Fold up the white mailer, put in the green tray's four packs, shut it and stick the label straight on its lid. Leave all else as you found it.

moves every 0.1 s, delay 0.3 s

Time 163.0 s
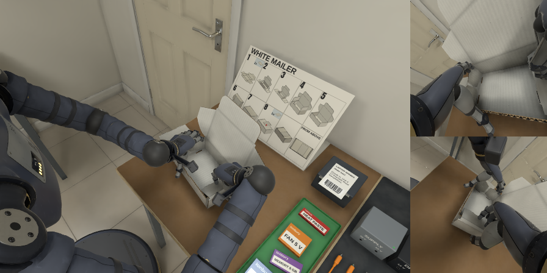C548 R515681353498600503448497586031t515518624i515585625m507544570r490541561l479539556e486654273 L488684386510598516452519414096t515533610i521374610m503374612r487374608l470378587e410659406

R501502500m500500501r500500502l500500502
Ri501495500r500500502
R501502500i501495500 Lm502514506
Ri501495500r500499501 Lm502513506
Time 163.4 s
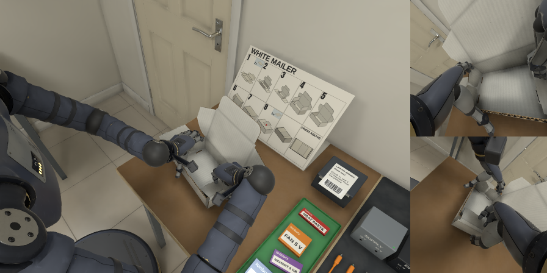C548 R515681353498600503448497586028t515519624i514581625m506544574r490541564l478539559e486654273 L488684386510598516452519414096t515532610i521374610m503374612r487374608l470378587e410659406

Ri501495500
hold
Lt500501500
Ri501495500
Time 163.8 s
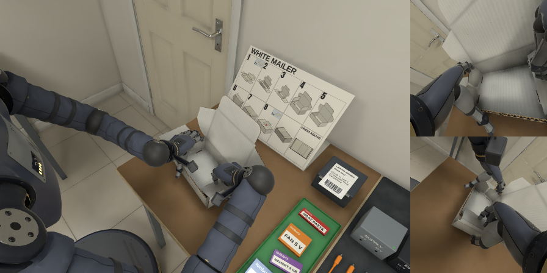C548 R514681353498600503448497586027t515519624i515580625m506544574r490540566l478539560e486654273 L488684387510598516453519414096t515532610i521374610m504374612r487374608l470378587e410659406

hold
R501503501503500502500i500497500 Lm502512506
R500504502507500505500t501507499i501492499m500500499r500500499l501500499 L502511500496499504500
R500506502510500506500m500500498r500501498l501500498 L503511500496497503500
